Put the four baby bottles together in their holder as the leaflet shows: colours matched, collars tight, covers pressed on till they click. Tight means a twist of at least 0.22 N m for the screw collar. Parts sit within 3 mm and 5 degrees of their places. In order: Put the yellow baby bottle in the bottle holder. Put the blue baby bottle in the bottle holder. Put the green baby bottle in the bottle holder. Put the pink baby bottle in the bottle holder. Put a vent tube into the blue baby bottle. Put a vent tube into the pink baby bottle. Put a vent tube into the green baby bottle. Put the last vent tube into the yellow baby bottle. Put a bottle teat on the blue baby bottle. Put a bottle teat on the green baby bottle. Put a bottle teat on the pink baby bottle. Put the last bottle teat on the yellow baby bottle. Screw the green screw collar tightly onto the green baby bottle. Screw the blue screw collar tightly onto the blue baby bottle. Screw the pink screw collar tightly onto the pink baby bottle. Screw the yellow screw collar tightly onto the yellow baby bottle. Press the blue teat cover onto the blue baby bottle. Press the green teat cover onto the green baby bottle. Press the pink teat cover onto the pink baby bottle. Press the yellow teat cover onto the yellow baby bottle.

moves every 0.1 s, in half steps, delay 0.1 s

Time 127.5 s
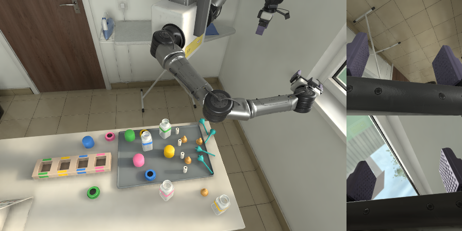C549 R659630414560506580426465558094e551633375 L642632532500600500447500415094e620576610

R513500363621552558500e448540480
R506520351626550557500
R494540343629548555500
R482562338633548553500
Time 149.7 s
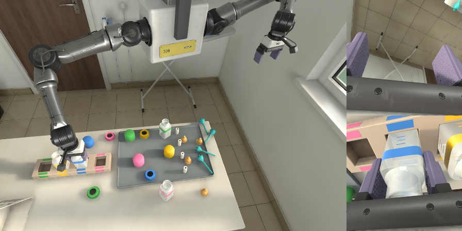C549 R403714361500600501401501486051e377625426 L623632456500600500408500461094e650575532

hold
hold
R500504500498500501515
hold
hold
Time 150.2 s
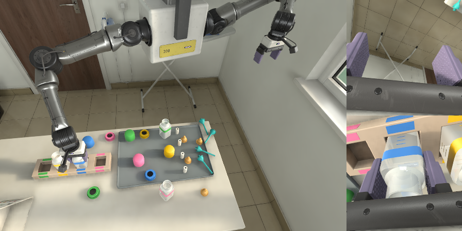C549 R403716361500600501401500486051e377626426 L623632456500600500408500461094e650575532

hold
hold
R500498500
hold
hold
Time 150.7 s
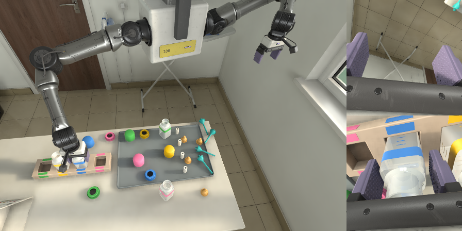C549 R403717361500600500401500486066e378627426 L623632456500600500408500461094e650575532

R500476500500500500506
R502450499500498500500
R505420497500484500500
R513404502502466499500
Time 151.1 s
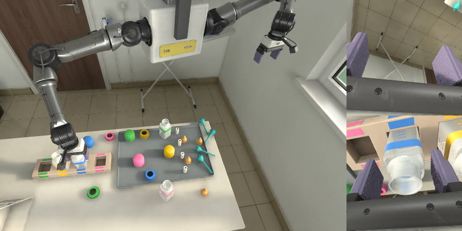C549 R403710361500600500401500485072e377624427 L623632456500600500408500461094e650575532

R537398515502444499500
R565406531500426500500
R592432545500418500500
R609460553500420500500
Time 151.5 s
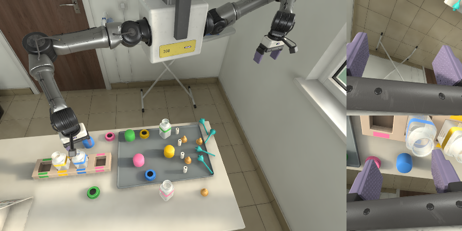C549 R413690365500600500417500445072e374615431 L623632456500600500408500461094e650575532

R617488555502426499500
R620504556502432499500
R622516555502436499500
R623520557500438500500e531560451
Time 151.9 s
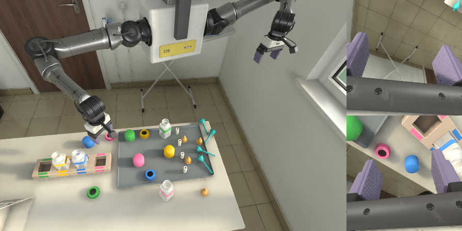C549 R437687377500600500455500411072e375618428 L623632456500600500408500461094e650575532

R621520560500438500500
R618516560500440500500
R619518561502440499500
R622516559502440499500
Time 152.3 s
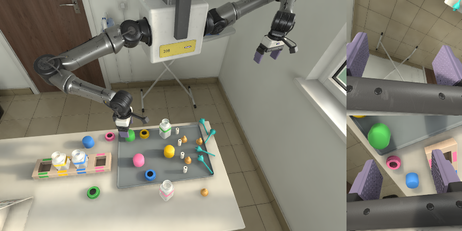C549 R461691390499600500498500400072e383631418 L623632456500600500408500461094e650575532

R624518558502438499500e590580432
R620522556500438500500
R611528552500440500500
R597534549500446500500
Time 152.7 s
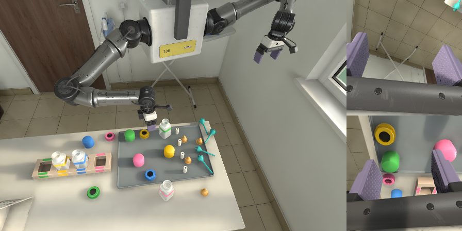C549 R486695402499600500541500409072e401648404 L623632456500600500408500461094e650575532

R567532534500458500500
R538528517500470500500
R515516505
hold
